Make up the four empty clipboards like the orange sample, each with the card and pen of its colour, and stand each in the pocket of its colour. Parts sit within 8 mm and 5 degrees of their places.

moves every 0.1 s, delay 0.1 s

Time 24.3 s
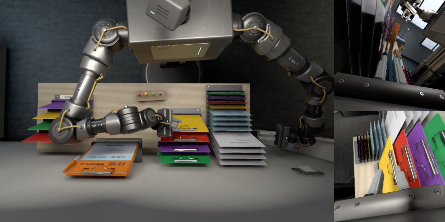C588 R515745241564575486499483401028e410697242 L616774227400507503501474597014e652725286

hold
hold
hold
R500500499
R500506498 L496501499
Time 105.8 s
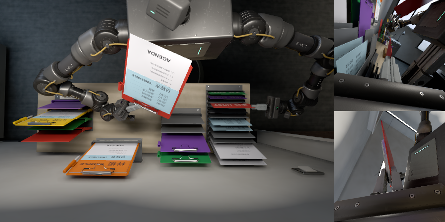C588 R472727268577437513534557574012e368737294 L604771265400499501501460591000e668719320

L458466478538500504500
L454463477542500504500
L453461476544500504500
L452460475545500504500
L452461474545499504500
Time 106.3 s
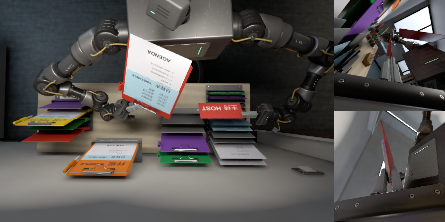C588 R472727268577437513534557574012e368737294 L583754254400494499505413549000e665727319

L451461474545499504500
L451461474545500504500
L451461474544500504500
L451461474544500504500
L450461475545500503500e478512459
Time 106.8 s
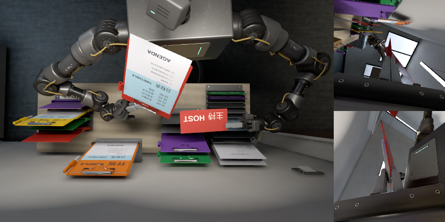C588 R472727268577437513534557574012e368737294 L559735242401491493510404474000e657738306

L448462480544502502500
L445465488543505500500
L442470500539510498500
L440476512535514496500
L441483524528518495500
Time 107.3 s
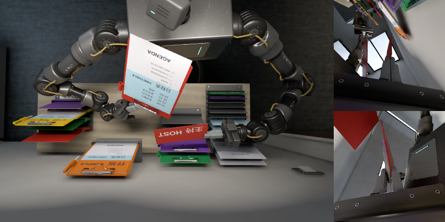C588 R472727268577437513534557574012e368737294 L528717237400497500501451413000e641740281

L443489533523522494500
L446492538519523495500
L451494537516522495500
L462496530512518496500
L473498522508513497500
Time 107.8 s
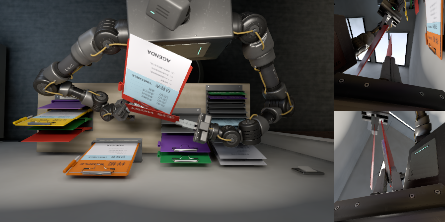C588 R472727268577437513534557574012e368737294 L503713254407500536464482408000e618738261

L487503514504507499500
L497507509
L503511506
L503512505500500499500
L502509504
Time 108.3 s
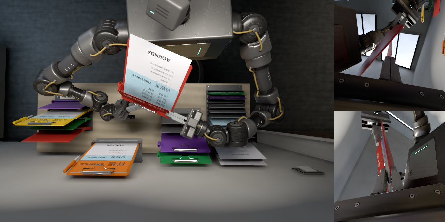C588 R472728268577438514533558574012e368737294 L500714258409498541460485410000e615741261

hold
L500504502
hold
hold
L501500500
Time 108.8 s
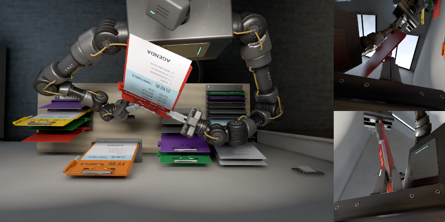C588 R472727268577437513534557574012e368737294 L500716259409500541459486410000e615741261

L501500500500500500510
L500500500500500500508
hold
hold
L502499500
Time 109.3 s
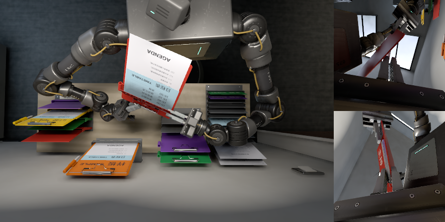C588 R472727268577437514534558575012e368737294 L500716259409500541459486410006e615741261

L510496497
L517492492500500500506
L516487485
L509484481499501500500
L500484481496502501500
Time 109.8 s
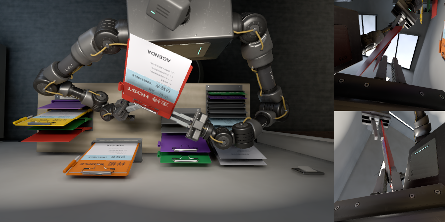C588 R472727268577437513534558574012e368737294 L506712254409500542459486410012e618736260

L493488485493504504500
L489494492487506508500
L487499500481509512500
L485501505475511516500
L483503508471513519500
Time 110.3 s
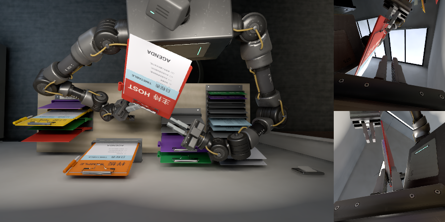C588 R472727268577437513534557574012e368737294 L500709250415498553453457423012e610729254

L481504509469514520500
L480505509468515520500
L480504509467515520500
L481504509467515520500
L481504509468514520500
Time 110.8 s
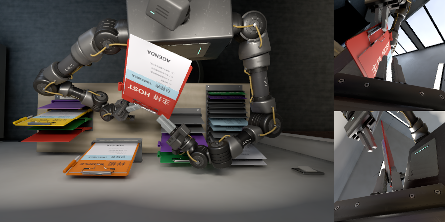C588 R472727268577437513534557574012e368737294 L491711255431506573463411472012e596713245

L481505509468514520500
L481505509468514520500
L481505508468514520500
L481505508468515520500
L482505508469514519500
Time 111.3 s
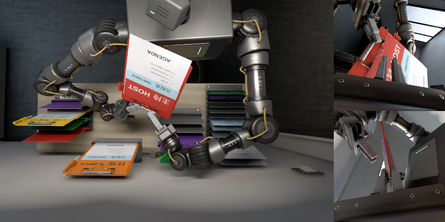C588 R472727268577437513534557574012e368737294 L481714259446527580498405531012e581691242

L483504508472513517500
L486504507476511515500
L490502504482508511500
L493502503487505508500
L497501501493503504500
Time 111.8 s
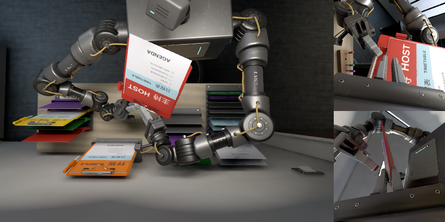C588 R472727268577437513534557574012e368737294 L474716262451545574528427562012e572677244

hold
L500499500
hold
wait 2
L503505506
L505510511500500501500
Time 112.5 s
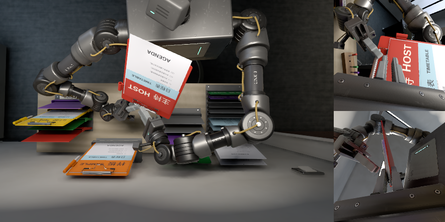C588 R472727268577437513534557574012e368737294 L474716262451546575528427563012e572677244

L506513513
L506511512
L504508508
hold
hold
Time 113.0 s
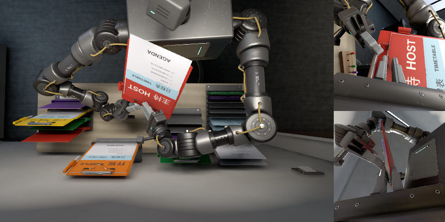C588 R472727268577437513534557574012e368737294 L476721267451545575529428563012e576680244

L500499500500500500488
hold
hold
hold
L500499500
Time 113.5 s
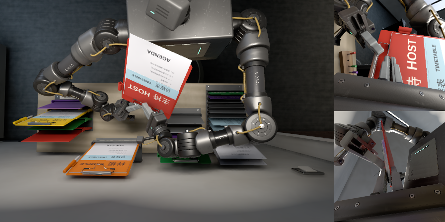C588 R472727268577437514534558574012e368737294 L476721267451545574529428563003e576680244

L498499495
L496497490
L494496487
L493495484
L492495482
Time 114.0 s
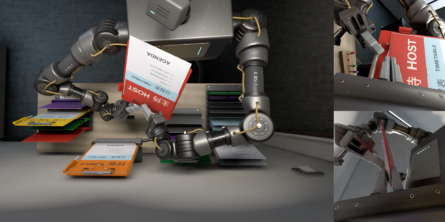C588 R471727266576436510537555575012e368738294 L475720265454545576530427561003e572679244

L493495481
L495496485
L496496488
hold
L498496492
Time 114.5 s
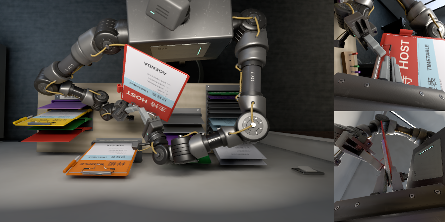C588 R471727266576435509538555575012e368738295 L473720262454545577530427561003e569678244

L500497496
L502499500
L504500504
L504500505
L504500506
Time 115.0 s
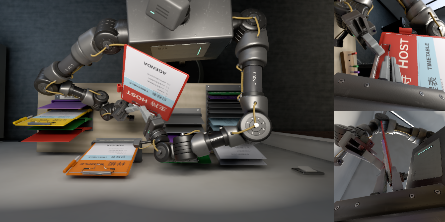C588 R471727267576436510537555575012e368738294 L475720265452545575529427562003e573679244

L504501507500498500510
L503501505500499500500
hold
hold
L500500501
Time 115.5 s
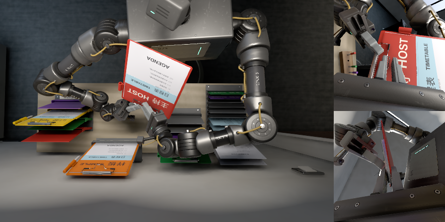C588 R472727268577437513534557574012e368737294 L476721267450545574529428563013e576680244

hold
hold
hold
L497492493
L496485486501499499510
L500484486505497497500
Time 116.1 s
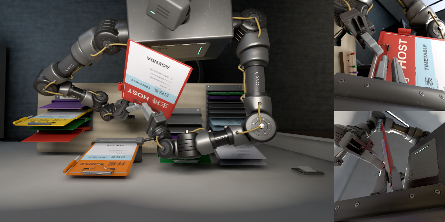C588 R472727268577437513534557574012e368737294 L475718264450545574528427563013e574678244

L507488492511494494500
L517490496518490491500
L525490497524487489500
L531490497529484486500e544540500
L533489497532482484500
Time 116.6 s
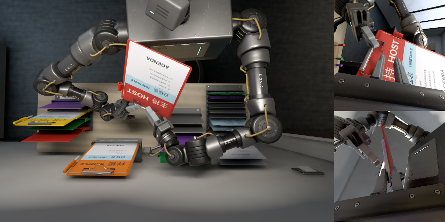C588 R472727267577437513534557575012e368737294 L485712261441526576500406533023e587690243

L534488497534481483500
L534489497535481483500
L534489497534482483500
L534489496534481483500
L533489496534481483500
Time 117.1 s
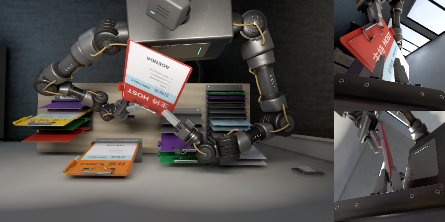C588 R472727267577437513534557575012e368737294 L502706259421505561470409470023e613714250

L532489497534482483500
L529490499530484485500e539517527
L524493502525486487500e534510525
L515496510518490491500e524507519
L508500518512494494500e516508515
